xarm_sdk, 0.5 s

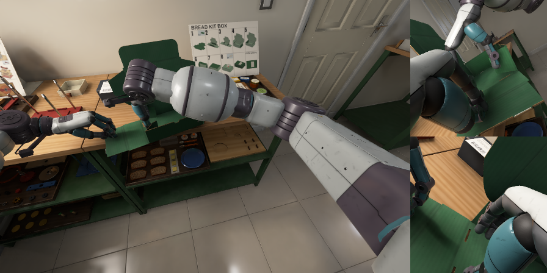R 758 105 900, 1 0 -100, 97 26 2, 60, tips 22 18 153, 30 98 155, 6 99 155. L 741 250 870, 14 -54 -83, -22 80 -56, 0, tips 21 -57 150, 31 -67 155, 6 -62 153. Base. Camera 231 -19 1321, 67 -16 -73, -23 -97 0
right.set_servo_cartesian([758.5, 104.8, 899.6, 179.1, 0.1, 105.1])
right.set_gripper_position(432)
right.move_thumb(22.0, 17.8, 153.4)
right.move_index(29.7, 98.2, 154.7)
right.move_middle(6.1, 99.1, 154.7)
left.set_servo_cartesian([740.9, 249.7, 870.5, -146.2, -0.6, -164.8])
left.set_gripper_position(0)
left.move_thumb(21.5, -57.5, 150.5)
left.move_index(31.2, -67.0, 155.1)
left.move_middle(6.5, -62.3, 153.3)
base.move(0.0, 0.0, 0.0)

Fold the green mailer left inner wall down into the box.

right.set_servo_cartesian([776.1, 50.4, 897.8, 179.9, -0.2, 105.2])
right.set_gripper_position(591)
right.move_thumb(20.7, 3.5, 152.4)
right.move_index(29.7, 108.2, 154.7)
right.move_middle(5.4, 113.0, 153.6)
left.set_servo_cartesian([741.9, 247.9, 862.8, -146.6, -0.6, -164.9])
left.move_thumb(24.4, -76.6, 141.8)
left.move_index(29.0, -48.4, 147.3)
left.move_middle(6.7, -56.2, 150.4)
